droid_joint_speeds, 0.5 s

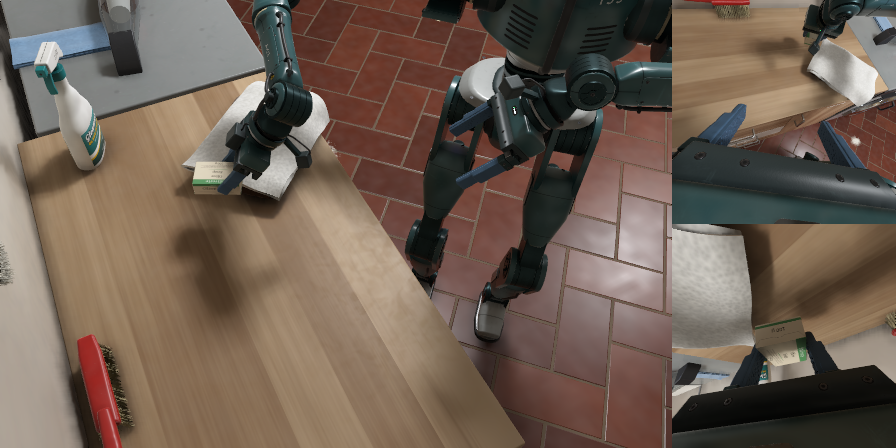R joints 74 72 -81 102 49 -91 102, 473 -500 117, 20 -55 -81, 94 33 1, 55. L joints 112 23 -101 109 -84 38 -163, 423 -100 266, 21 -67 -71, -95 -30 0, 101. Torso joints 450. Camera 1099 -91 940, -57 -18 -80, -32 95 2

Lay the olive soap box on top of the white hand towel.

[-0.20, 0.51, 0.02, 0.71, 0.09, -0.21, 0.59, 0.57, 0.00, 0.00, 0.00, 0.00, 0.00, 0.00, 0.00, 0.08, 0.000]
